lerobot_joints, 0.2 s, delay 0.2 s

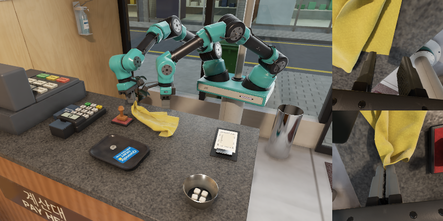R joints 1 56 56 -7 70 -97, 784 -292 923, -4 24 -97, 99 14 0, 2. L joints -33 66 66 -22 60 -8, 702 -143 906, 4 2 -100, -81 -58 -5, 36. Camera 1500 394 1423, -72 -48 -50, -55 83 -1
{"right_j1.pos": 1.2, "right_j2.pos": 56.2, "right_j3.pos": 55.6, "right_j4.pos": -6.7, "right_j5.pos": 70.4, "right_j6.pos": -96.8, "right_grip.pos": 2, "left_j1.pos": -33.3, "left_j2.pos": 65.7, "left_j3.pos": 66.3, "left_j4.pos": -22.4, "left_j5.pos": 60.0, "left_j6.pos": -8.1, "left_grip.pos": 38}

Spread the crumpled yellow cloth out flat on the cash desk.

{"right_j1.pos": 1.2, "right_j2.pos": 56.1, "right_j3.pos": 55.6, "right_j4.pos": -6.7, "right_j5.pos": 70.4, "right_j6.pos": -96.8, "right_grip.pos": 0, "left_j1.pos": -33.0, "left_j2.pos": 69.0, "left_j3.pos": 62.9, "left_j4.pos": -22.4, "left_j5.pos": 60.2, "left_j6.pos": -7.9, "left_grip.pos": 38}
